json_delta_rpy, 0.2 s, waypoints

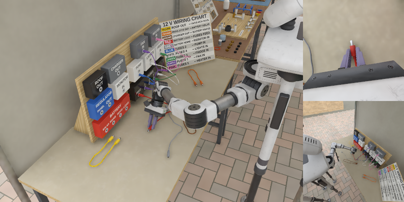R 706 199 15, 5 50 -87, 100 -9 0, 16. Base. Camera 145 1166 1051, 39 -69 -61, -88 -46 -4

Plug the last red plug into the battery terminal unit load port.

{"arm": {"position": {"x": 2.1, "y": 0.6, "z": 6.0}, "rotation": {"roll": 0.1, "pitch": 0.5, "yaw": -1.5}, "grip": 0.00}}
